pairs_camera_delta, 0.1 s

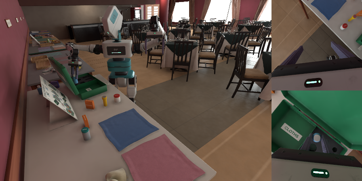R -622 -129 1483, -8 98 17, -94 -13 32, 39. L 158 -320 1232, 1 98 19, -100 -1 8, 128. Base. Camera 1500, -3 -88 -48

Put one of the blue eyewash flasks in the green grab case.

R: position x=-10 y=+10 z=+11 rotation rx=+0.0 ry=+0.0 rz=+0.6 grip=-5 | L: position x=+0 y=+0 z=+0 rotation rx=+0.0 ry=+0.0 rz=-0.1 | base forward=+0 left=+0 turn_left=+0.0
